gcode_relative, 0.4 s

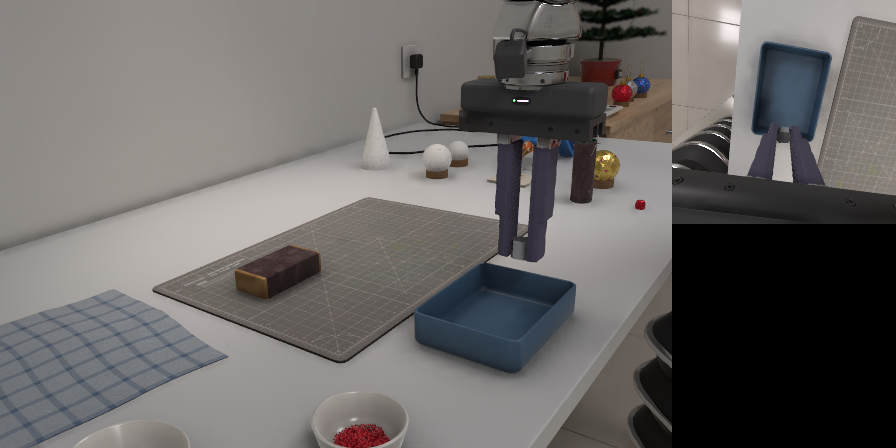R 525 81 73, 1 0 -100, 72 -70 1, 19. Camera 770 669 314, -9 -94 -32, -99 11 -5

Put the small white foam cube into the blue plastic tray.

G91 G1 X0.5 Y0.0 Z-31.2 A0.1 B0.5 C-0.5 S18.6
